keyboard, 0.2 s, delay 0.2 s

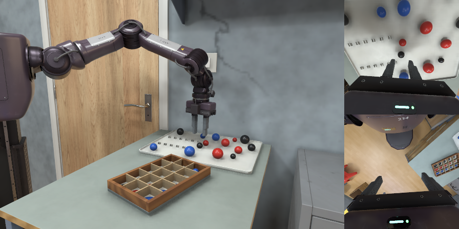R -493 -134 546, 0 100 0, 90 0 44, 110. L 111 261 906, 0 100 0, 75 0 -66, 37. Base. Camera 336, 0 21 98, 100 -1 0

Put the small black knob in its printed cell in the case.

L> f4 w1
